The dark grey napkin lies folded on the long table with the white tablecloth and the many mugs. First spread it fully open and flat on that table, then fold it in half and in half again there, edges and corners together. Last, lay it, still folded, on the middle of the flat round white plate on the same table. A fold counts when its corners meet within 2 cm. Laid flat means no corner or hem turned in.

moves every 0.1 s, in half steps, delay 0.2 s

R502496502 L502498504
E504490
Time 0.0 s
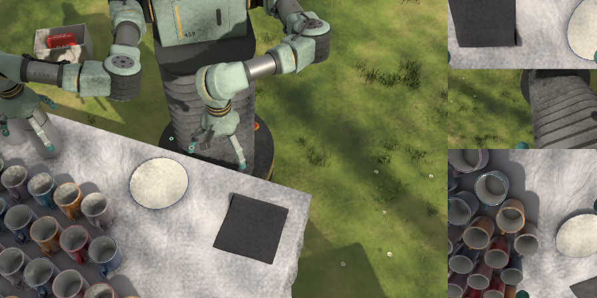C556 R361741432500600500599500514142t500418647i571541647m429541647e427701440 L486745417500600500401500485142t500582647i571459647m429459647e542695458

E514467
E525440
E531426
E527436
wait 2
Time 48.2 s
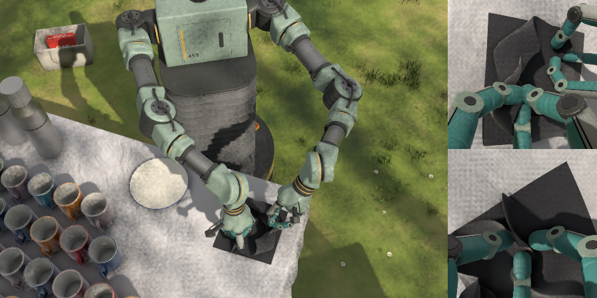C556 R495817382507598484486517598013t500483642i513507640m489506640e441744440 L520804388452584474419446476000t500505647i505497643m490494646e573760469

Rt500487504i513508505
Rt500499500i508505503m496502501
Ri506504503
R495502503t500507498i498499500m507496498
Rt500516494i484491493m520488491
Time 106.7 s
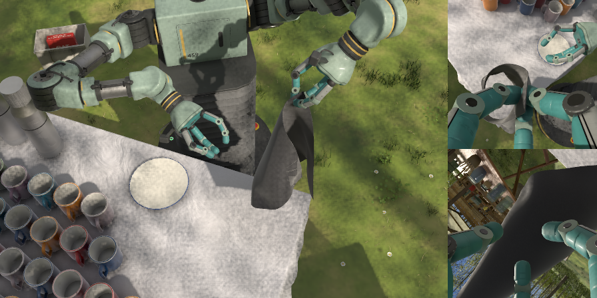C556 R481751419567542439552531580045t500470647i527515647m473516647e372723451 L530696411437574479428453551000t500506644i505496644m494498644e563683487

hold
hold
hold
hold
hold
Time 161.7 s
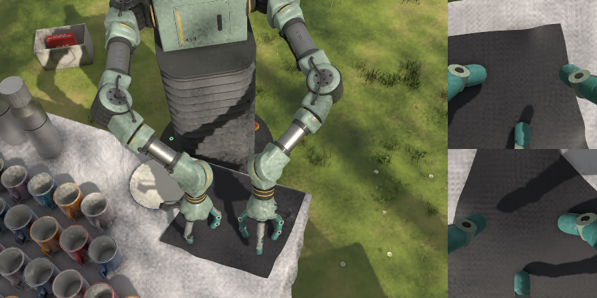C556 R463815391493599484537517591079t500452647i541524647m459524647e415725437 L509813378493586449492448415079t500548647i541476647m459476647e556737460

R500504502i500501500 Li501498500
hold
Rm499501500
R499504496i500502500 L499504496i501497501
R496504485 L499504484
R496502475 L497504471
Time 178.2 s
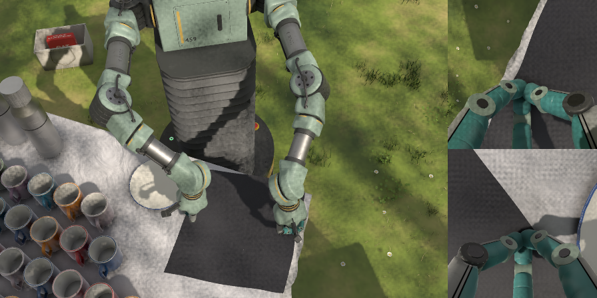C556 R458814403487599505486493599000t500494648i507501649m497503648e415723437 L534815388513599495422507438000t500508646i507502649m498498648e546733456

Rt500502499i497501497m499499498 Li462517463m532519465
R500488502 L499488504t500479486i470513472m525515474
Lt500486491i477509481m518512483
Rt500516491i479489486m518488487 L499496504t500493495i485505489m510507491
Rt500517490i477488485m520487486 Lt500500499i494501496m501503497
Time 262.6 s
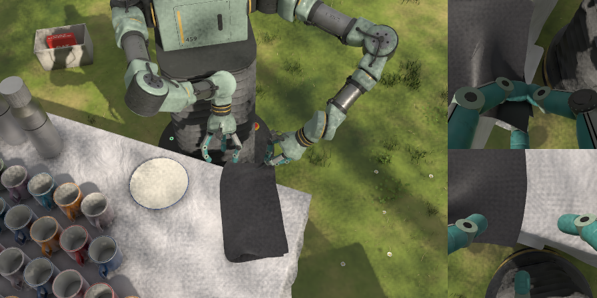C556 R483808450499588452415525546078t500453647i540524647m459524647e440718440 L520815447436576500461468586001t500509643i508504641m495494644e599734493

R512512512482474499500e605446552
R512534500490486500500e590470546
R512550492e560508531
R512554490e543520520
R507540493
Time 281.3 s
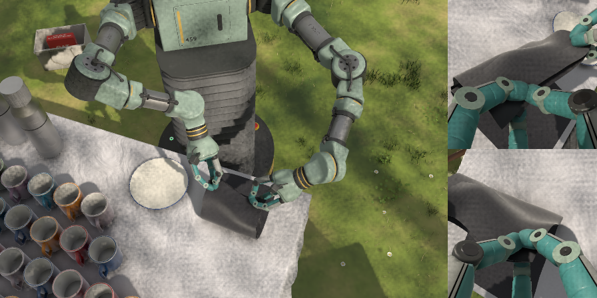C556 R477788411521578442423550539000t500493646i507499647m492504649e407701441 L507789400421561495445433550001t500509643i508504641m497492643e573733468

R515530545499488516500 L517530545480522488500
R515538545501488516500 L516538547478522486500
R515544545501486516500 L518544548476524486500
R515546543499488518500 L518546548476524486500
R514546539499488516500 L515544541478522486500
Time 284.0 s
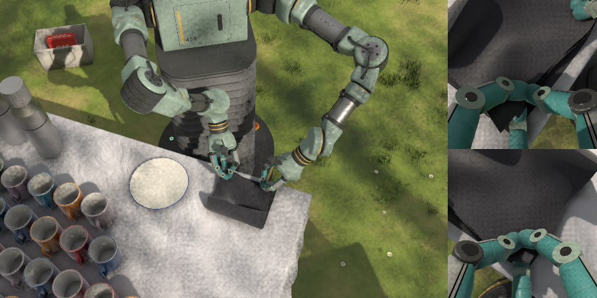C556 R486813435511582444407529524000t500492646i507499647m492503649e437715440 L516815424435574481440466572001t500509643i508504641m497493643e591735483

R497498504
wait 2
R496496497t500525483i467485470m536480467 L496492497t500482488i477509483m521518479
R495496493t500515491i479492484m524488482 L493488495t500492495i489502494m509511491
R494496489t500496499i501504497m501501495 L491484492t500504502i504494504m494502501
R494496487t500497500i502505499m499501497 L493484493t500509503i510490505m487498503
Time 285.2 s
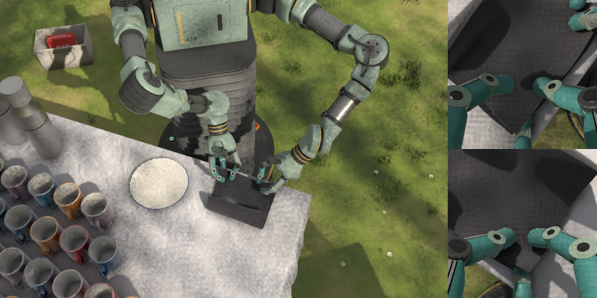C556 R486813433511582444407529524017t500483647i514508646m486508646e436715440 L516813423436574479438466570026t500521647i519491647m481490647e591733483

R496492511 L511492506t500503500i502499500m498498500
R495492517t500494500i505503501m494503501 L517492507t500505500i504498500m496497500
R494492521 L521490510t500503500
R494492523t500495500i505503500m495503500 L524492512t500505500i505497500m496497500
R494492523t500497500m497502500 L528492513t500503500i503498500m497499500
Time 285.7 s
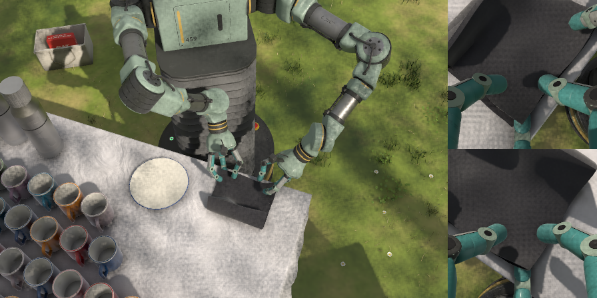C556 R485812434511582444407529524037t500473647i523513647m477513647e437714440 L518812423436574479437466570038t500527647i523486647m477486647e592732484

R494490523t500495500i505503500m495503500 L530490513t500505500i505497500m496498500
R494488521i503502500m497502500 L529486511t500503500i503499500
R495480519t500495500i504502500m495502500 L525478510t500505500i504498500m496497500
R496470513 L519468509t500503500m497498500
R494454509t500496500i504502500m496502500e499458508 L511452506t500504500i504498500m496498500
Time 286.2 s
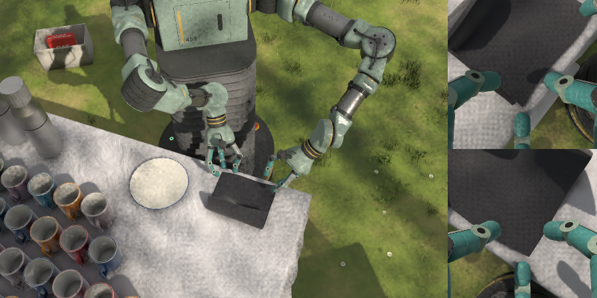C556 R485810439512582444407529523050t500467647i528516647m472517647e438713440 L524810426436574479437466570050t500533647i529483647m472484647e596732489

R498444502e489450506 L505442505
R498452500 L502452502
L500470502
R498488502
hold
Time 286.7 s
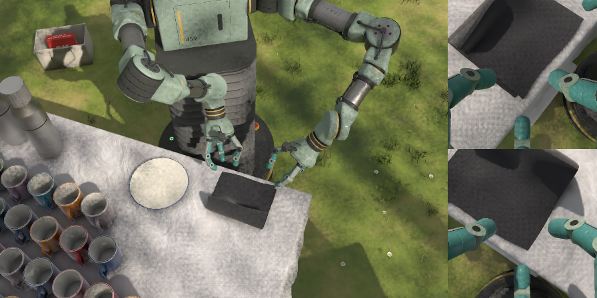C556 R484802440512582444407529524059t500462647i532519647m467519647e437706442 L526801426436574479438466570059t500538647i533481647m467481647e599727492

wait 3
R498498502
L495496503
hold
hold
L498496502
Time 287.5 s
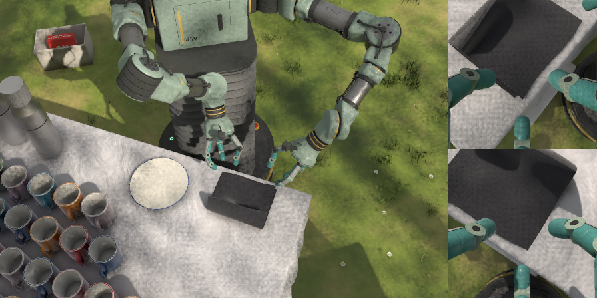C556 R484801440511582444407529524059t500462647i532519647m467519647e437705442 L526801426436574479438466570059t500538647i533481647m467481647e599727492

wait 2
R501492480505494507500t500492500i507504500m493504500
R505486458512488512500t500483500i514508500m486508500
R508480439517482517500t500477500i521512500m480512500
R509478435519480518500t500478500i520512500m480512500
R509476435519480519500m487508499
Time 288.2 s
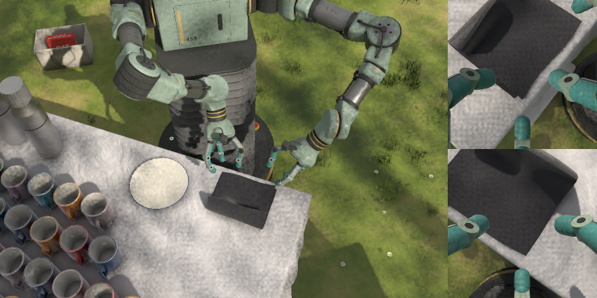C556 R485801436510585448405524521080t500451647i541524647m459524647e435704442 L526801426436574479438466570059t500538647i533481647m467481647e599726492

R511476435519480519500
R511476435521480520500
R511478435519480518500
R511488437518482515500
R508500441516484513500
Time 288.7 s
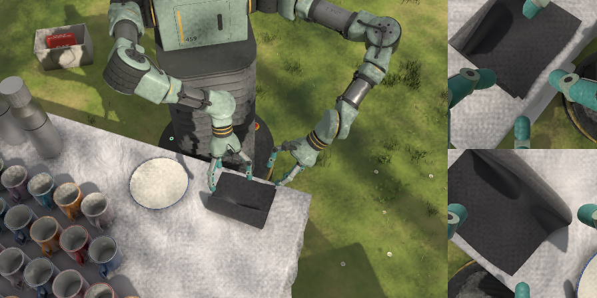C556 R487797422503592461401508510117t500433647i557534647m443533647e430698442 L526801426436574479438466570059t500538647i533481647m467481647e599726492

R506510442514486513500
R506514442514486513500
R506514442512486512500
R506516442512486512500
R506514442512486512500
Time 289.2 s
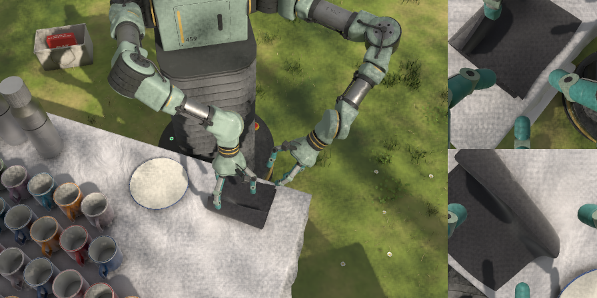C556 R489798410498596472400497499117t500433647i558534647m442533646e432701442 L526801426436574479438466570059t500538647i533481647m467481647e599726492

R505516446512488512500
R501518458
R497520473
R493524485
R492524488500498500500
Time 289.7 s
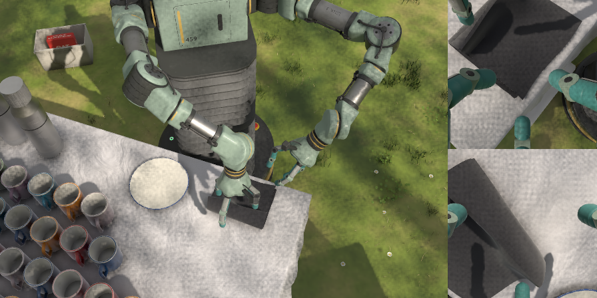C556 R490802399492598479401490491117t500433647i558534647m442533646e439710441 L526801426436574479438466570059t500538647i533481647m467481647e599726492

R490526486e499542496
R491524480
R490524478
R488524476
R487522480
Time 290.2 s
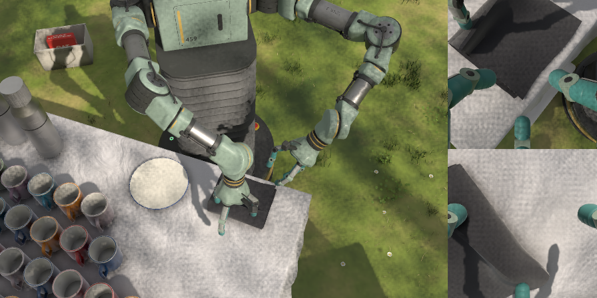C556 R489807396492598480401490490117t500433647i558534647m442533646e440717440 L526801426436574479438466570059t500538647i533481647m467481647e599726492

R489520482
R491516484
R490516486
R492514488
R493514493
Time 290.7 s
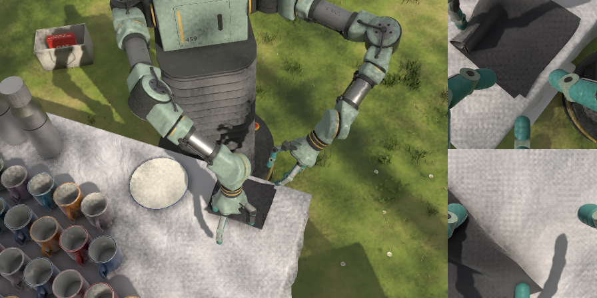C556 R487812391492598480401490490117t500433647i558534647m442533646e440722440 L526801426436574479438466570059t500538647i533481647m467481647e599726492

R495512495
R496510497
hold
hold
hold
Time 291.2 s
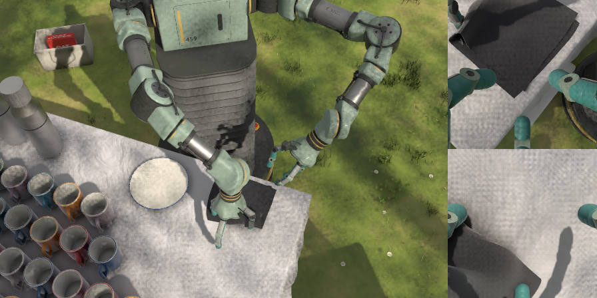C556 R487814389492598480401489490118t500433647i558534647m441534646e441726440 L526801427436574479438466570059t500538647i533481647m467481647e599726492

R496496501
R496484501m502499502
R494466497
R495446495
R494428497m501500500
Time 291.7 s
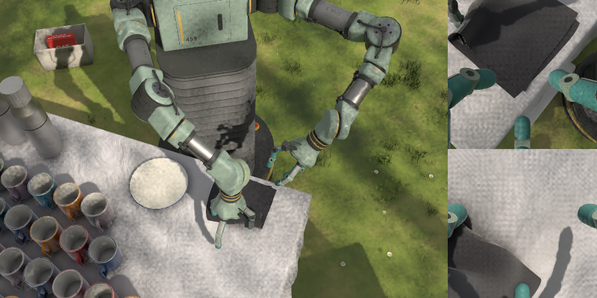C556 R486814389491598480401489490118t500433647i558534647m441534647e441726440 L526801426436574479438466570059t500538647i533481647m467481647e599726492

R494420501m500500499
R493436503
hold
hold
hold
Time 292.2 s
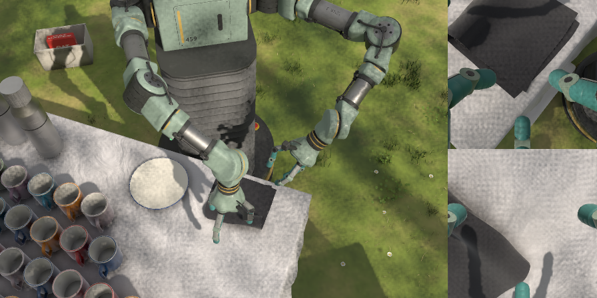C556 R486801388492598479401490490117t500433647i558534647m442533647e438716440 L526801426436574479438466570059t500538647i533481647m467481647e599726492

hold
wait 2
R494498525495510493500t500508500i494496500m507496500
R487498551490518486500t500512500i491494500m511494500
R482498572485526481500i491494500m511494500
R480496580485526479500t500507500i490494500m511494500
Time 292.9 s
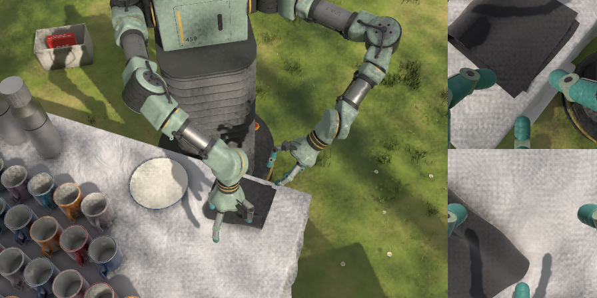C556 R486801389492598479401490491115t500434647i557533647m443533647e437715440 L526801426436574479438466570059t500538647i533481647m467481647e599726492

R482498582486528477500t500504500i491495500m504497500
R484498580486528477500t500504500i496498500m504497500
R482500580486528477500t500506500i496498500m503498500
R482500580486528477500t500498500i496498500m505498500
R482500580486528477500t500510499i481489497m518490497
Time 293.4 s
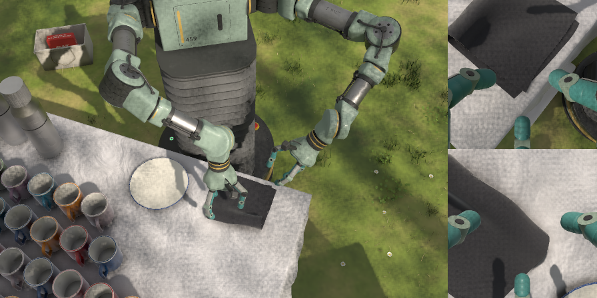C556 R483801403501595470401504509086t500447647i543525647m456525647e425707439 L526801426436574479438466570059t500538647i533481647m467481647e599726492

R483502576487528480500t500502500i497499500m503499500
R487514563490520486500t500516498i486492497m514492497
R490528547t500499500i509505501m492505501
R492540533
R494544525
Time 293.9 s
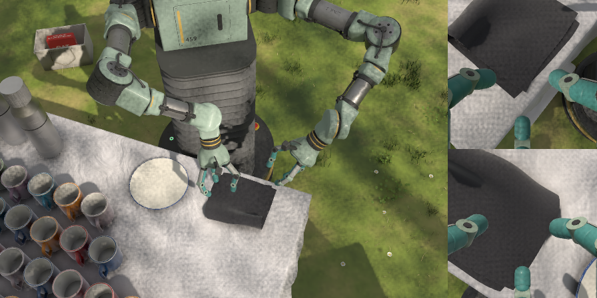C556 R480801418508591460406520526065t500455646i533519646m467519646e419705439 L526801426436574479438466570059t500538647i533481647m467481647e599726492

R495536517
R496524511
R497516506
R497512504
R498512502
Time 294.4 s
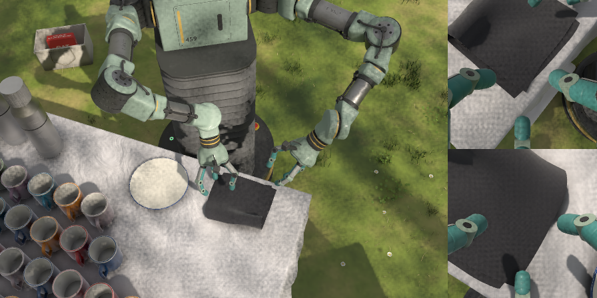C556 R479809423508591459406521527077t500453646i540523647m460523646e420711438 L526801426436574479438466570059t500538647i533481647m467481647e599727492

R499512504
R503508505
R509502508
R511500506
R515500509m497499501
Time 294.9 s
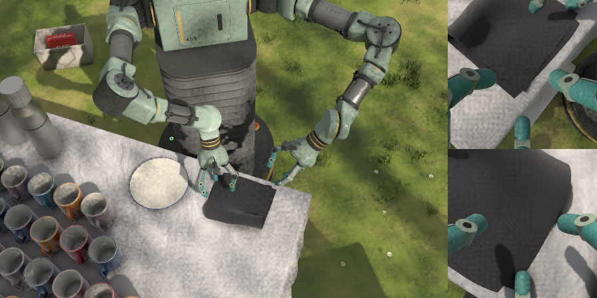C556 R479812423508591459406521527077t500453647i541523647m461524646e421714438 L526801426436574479438466570059t500538647i533481647m467481647e599726492

R515498509
R515498509m495499501
R515498509
R513500508m494499501
hold
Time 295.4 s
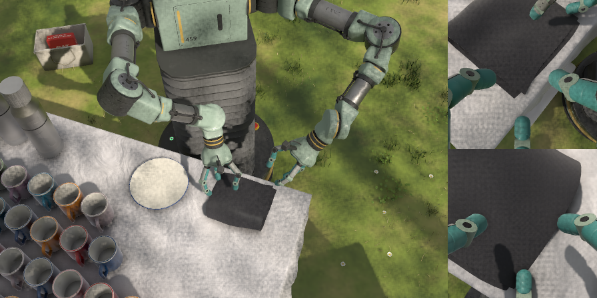C556 R482812425508591459406521527076t500453647i541523647m462524646e423714438 L526801426436574479438466570059t500538647i533481647m467481647e599727492

R505500505m493499501
Rm492499501
hold
Rm492500501
Rm491500501
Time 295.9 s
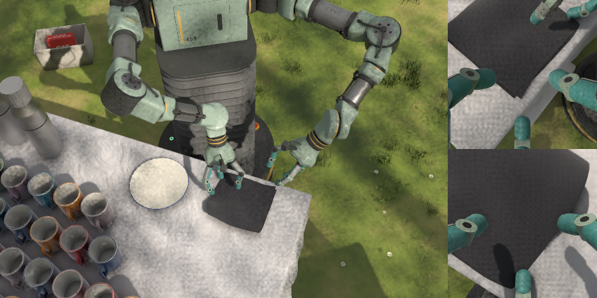C556 R484812425508591459406521527076t500453647i541523647m462523646e425714438 L526801426436574479438466570059t500538647i533481647m467481647e599727492

hold
R498496502m490500500 L494498497501500496500t500505500i504497500m495497500
R498488502 L488502490501498492500
R498480502498498498500t500503500i497498500m502498500 L479504482504494489500
R496470499498492498500t500508499i491495498m512495498 L475504480504492487500
R498468502496484497500t500503500i497498500m506500500 L473502477504492487500e461472453
R503472505496478499500t500504500i495497500m504499500 L473504477504494487500e457470452
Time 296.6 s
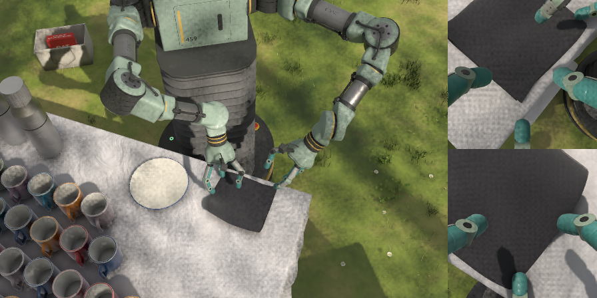C556 R484810425509591459406521527076t500455647i539523647m458522647e425713438 L525802424439577479435468569068t500542647i536479647m463479647e597725490

R507482505496476499500t500498501i502501501m498502501 L475504478504494487500e457472454
R506492501496476499500t500499500 L475506478506492487500
R500496498496482497500 L475504478505492485500
R498500498 L473504477505492485500
R496504499 L473504479505492485500e456488462
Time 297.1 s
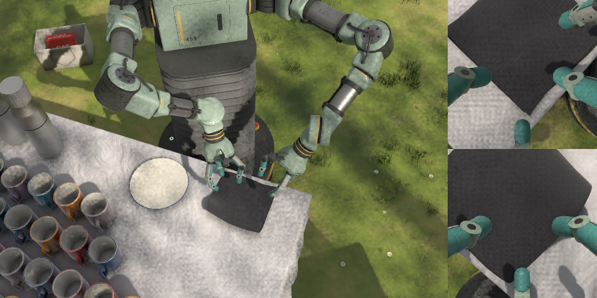C556 R485806426515590458403522512068t500457647i536521647m463521647e422710439 L520803419448582479429471564069t500543647i537479647m463479647e589719481

R498506502500498500500 L475504478504492487500e457496464
R500508502 L479506480504494489500e463504469
R500512502 L482512485e470512475
R500514502 L484518489
R498516502 L485522491
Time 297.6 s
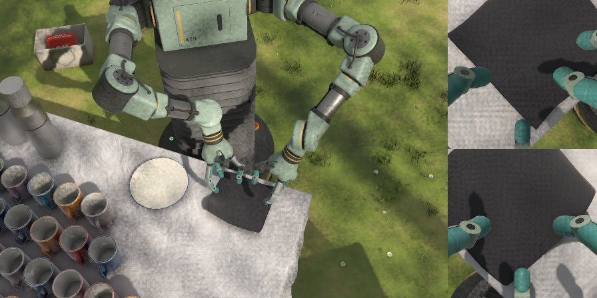C556 R485808425517589458403523509069t500457646i537521647m463521647e421711438 L516805415457588479424476560069t500543647i537479647m463479647e581716473

R499516504 L487520494
R497516504 L492516497
R498512502 L496514499
R498508502 L498512502
L498512502
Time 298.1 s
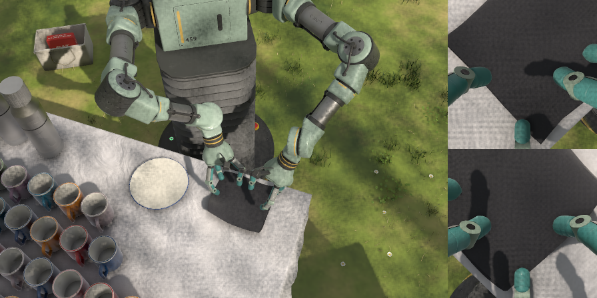C556 R485811425517589459403523508069t500457646i537521647m463521647e422714438 L514809413457588480423477560069t500543647i537479647m463479647e577719470

Rm499501500 L498512502
R500500502e508500501 L499510504
R501500506 L501506508
R502500511m497502501 L502504513
R504500515 L503502517
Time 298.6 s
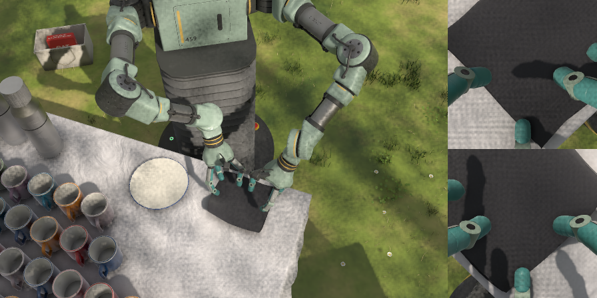C556 R485812426517589459403523509068t500457646i537521647m464521646e422714438 L514812413458588480423477560068t500543647i537479647m464480646e577721470

R505500517 L505502519
R507500519m494501501 L505502521m495498501
R505498517 L505500519m493498501
Rm493501501 L504500515m492498501
R501500508m492501501
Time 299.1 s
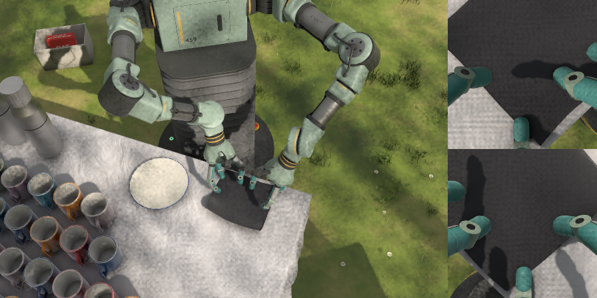C556 R486812428517589458403523508067t500457646i537521647m466521646e424714438 L515812415458588479423477560066t500543647i537479647m467479646e578720471

R499500504m492501501 Lm491498501
hold
Rm492502501 Lm491497501
Rm491502501 Lm490497502
hold
Rm490502501 Lm490497502
Lm490497501
Lm489497501
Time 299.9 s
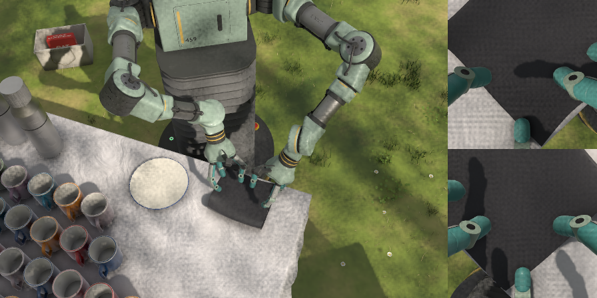C556 R486812429517589458403523508068t500457646i537521647m465521646e425714438 L515812416458588479423477560068t500543647i537479647m465479647e579720472

Rm490503501 L499504506m489496501
hold
R500500502m489503502 L499502504m488496501
R500498498 L500498500
R501498494 L501498494
R502500488 L502498490m489495500
R503502484 L502500486
R505502483 L503502484
R505504481 L501502480m496495501
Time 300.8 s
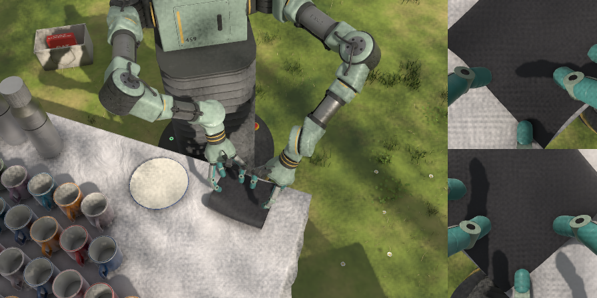C556 R487811428517589459403523508071t500457646i537521647m461522647e424714438 L515811415458588479423477560071t500543647i537479647m458480647e579720471

R505506481m496500501 L501502480m498495501
R503506480m499499501 L501502482m500494501
R503506484m501499501 L500504486m502495501
R502506486m502499501 L500504490m503495501
Ri499500500m500502500 Lm503495500
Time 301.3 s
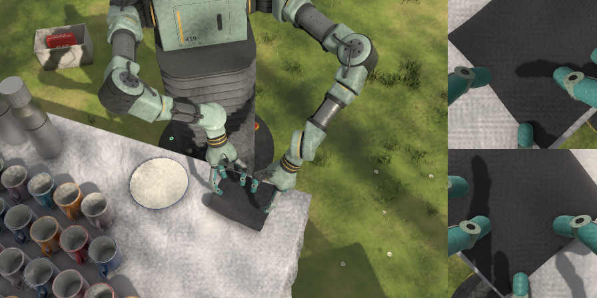C556 R487811425517590460403522509074t500457646i537521647m456523647e424713438 L516811411458588480423477559073t500543647i537479647m456479647e577722470

R501500494t500502500m505500500 L500496498m503495500
R499492496t500503500i498499500m506499500 L500488502m503496500
R494488499503504496500t500505500i495497500m511496500 L505474507
R485488504513508494500t500505500m511495500 L509462516m501502500
R478492508524512490500t500505500i495497500m510495500 L516458525m501504500
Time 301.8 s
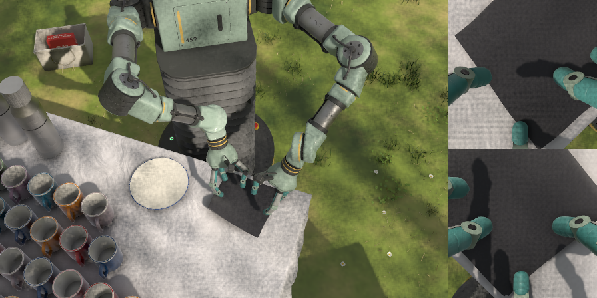C556 R488811423517590459403522509069t500459646i536521647m460522647e424714438 L516811410458588480423477559071t500543647i537479647m462474647e577722470

R474496512530516489500t500505500i496497500m504498500 L519460534m501504500
R474498512533516487500t500501500i498499500e443508498 L520468540
R474498510535516488500t500508498i489493497m510494497e449512499 L519476542
R474498508535516488500t500501500i499499500m501499500 L514484537
R476498508535518488500t500508498i490494497m510495497
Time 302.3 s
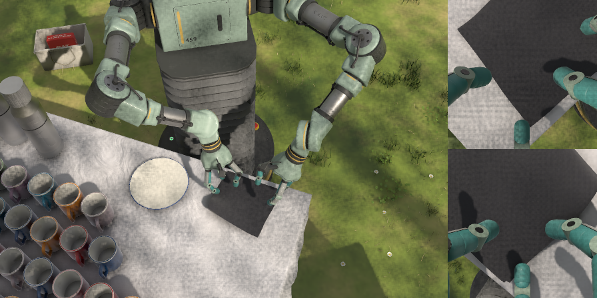C556 R484810425520594474406526522053t500465646i530517647m470517647e415714438 L519804415457588479423477560069t500543647i537479647m462478647e582717474

R480498509528514491500t500498501i504503501m497502501
hold
R493498505
hold
hold
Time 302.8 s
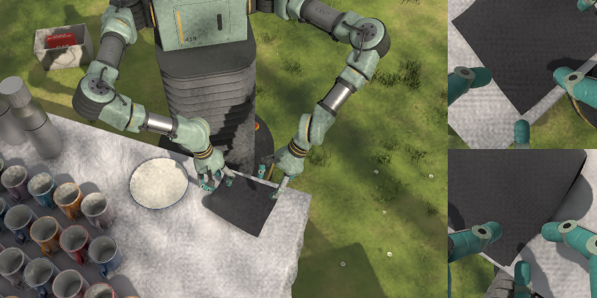C556 R480810427524597490410526536047t500468646i527516646m473516646e406717438 L521802418457588480423477560069t500543647i537479647m463478647e585714477

hold
R505500507489496504500t500496500i503501500m497502500
R510500512479490506500
R517500519470484509500t500497500
R519500521466484510500
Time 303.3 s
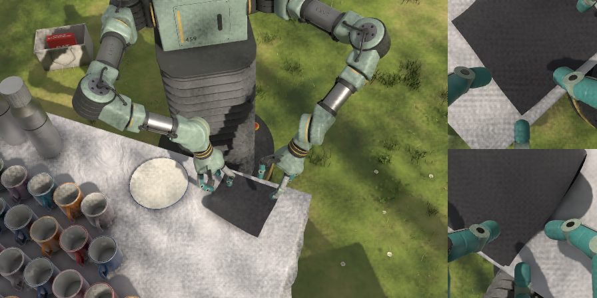C556 R480811427523597489410526534052t500466646i530517646m471517646e406717438 L521802418457588480423477560069t500543647i537479647m463478647e585714477

R519500521465484512500
R519500519465484512500
R519500519466484510500
R519500519468484511500
R514500515477488506500
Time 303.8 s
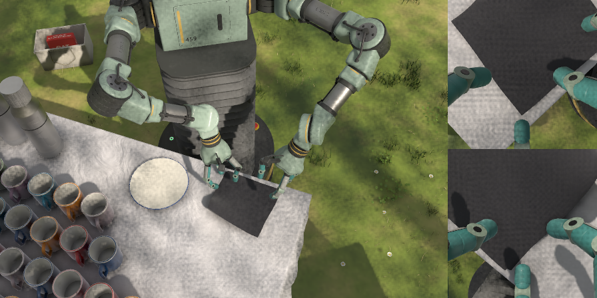C556 R484811430518593469405525518056t500464646i531518647m469518646e417714438 L521802418457588480423477560069t500543647i537479647m463478647e585714477

hold
hold
hold
hold
hold
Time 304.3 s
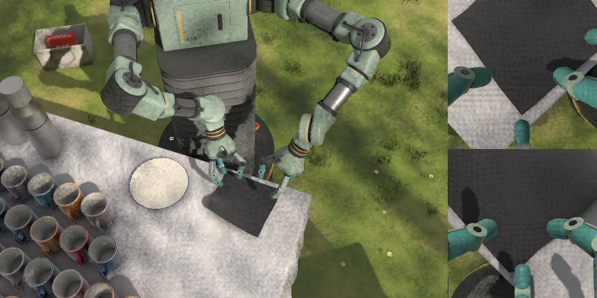C556 R486811432518589459403523508056t500464646i531518647m469518646e425713438 L521802418457588480423477560069t500543647i537479647m463478647e585714477

hold
R500502502
R500504500
R500508500
R500508500
hold
R497502504
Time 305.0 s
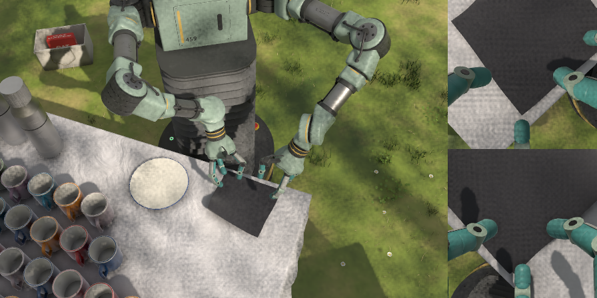C556 R487812432518589459403523509056t500464646i531518647m469518646e426714438 L521802418457588480423477560069t500543647i537479647m463478647e585714477

R495500505m499500501
R492500509498498500500
R490498512m498500501
R487498518m497501501
R484498520500498500500e496494499
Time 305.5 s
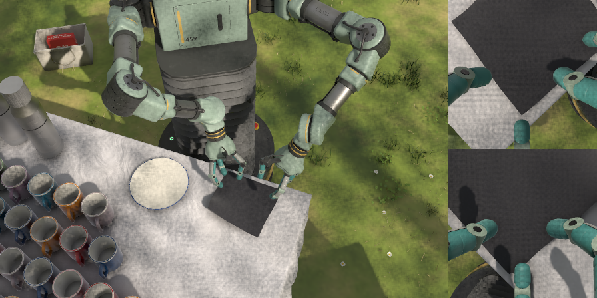C556 R486813432518589459403523508054t500464646i531518647m471517646e426715438 L521802418457588480423477560069t500543647i537479647m463478647e585714477

R487498518m496502501
R490498512500498500500m496503501
hold
Rm496503501
hold
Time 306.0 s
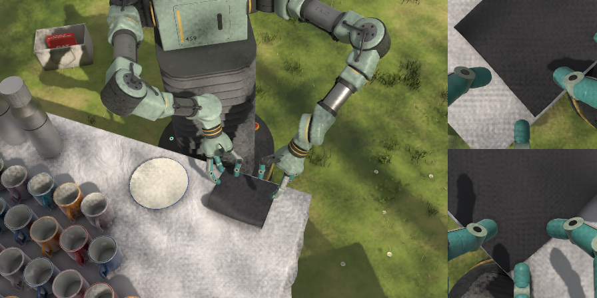C556 R484813435518589459403523507055t500464646i531518647m470517646e425714438 L521802418457588480423477560069t500543647i537479647m463478647e585714477

Rm495504501
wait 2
R498492502
R498486500m495505501
R504482490
R510482479m500501500
R514490476m502498499
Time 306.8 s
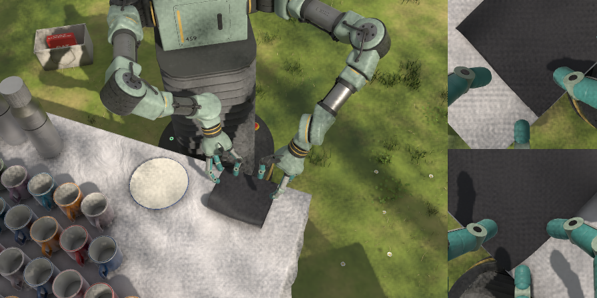C556 R484812435518589459403523507058t500464646i531518647m466520647e425713438 L521802418457588480423477560069t500543647i537479647m463478647e585714477

R514500478m503497499
R508508487
R503512494
R500510498
R500504500
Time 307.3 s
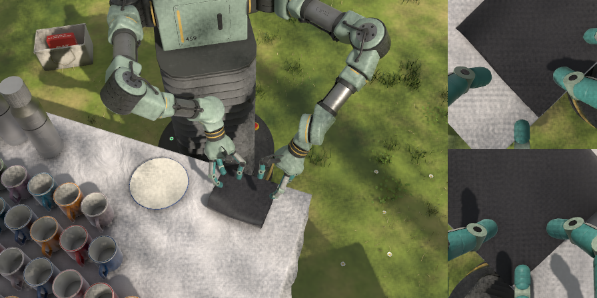C556 R486812431518589459403523507057t500464646i531518647m468519646e425713438 L521802418457588480423477560069t500543647i537479647m463478647e585714477

R506500499
R513500498m500500501
R521500495
R525500496
R525500496
